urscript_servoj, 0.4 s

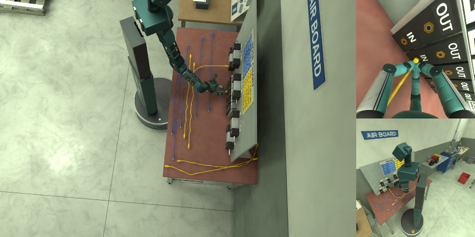R joints 66 15 59 51 -73 -8, 416 -377 55, 74 -46 -49, -26 -86 43, 0, tips 0 -10 152, 0 0 149, -10 6 154. Torso joints 805. Base. Camera -346 -1001 2122, 15 26 -95, 90 -43 3
servoj([1.1466, 0.2674, 1.0296, 0.8973, -1.2776, -0.1318])
rq_move(255)
set_thumb([0.000, -0.010, 0.152])
set_index([0.000, 0.000, 0.149])
set_middle([-0.010, 0.006, 0.154])
set_torso([0.805])
set_base([0.000, 0.000, 0.0000])

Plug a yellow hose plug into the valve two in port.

servoj([1.1292, 0.3137, 0.9453, 0.9138, -1.2336, -0.1622])
rq_move(220)
set_thumb([0.000, 0.010, 0.140])
set_index([-0.020, -0.011, 0.132])
set_middle([0.019, -0.011, 0.131])
set_base([0.000, 0.000, 0.0002])
